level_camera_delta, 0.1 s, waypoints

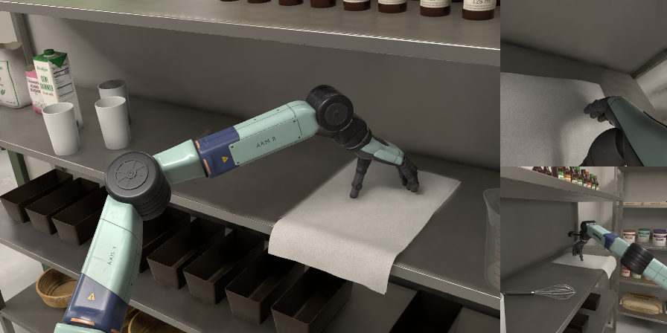R 226 621 1056, 2 100 0, 97 -2 22, 96, tips 15 -12 123, 21 106 124, 4 106 125, -13 107 121, -28 103 103. Camera 640, -4 46 89, 100 8 0

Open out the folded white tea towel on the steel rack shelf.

R501507500t500500500m500500500r500500500l500501499
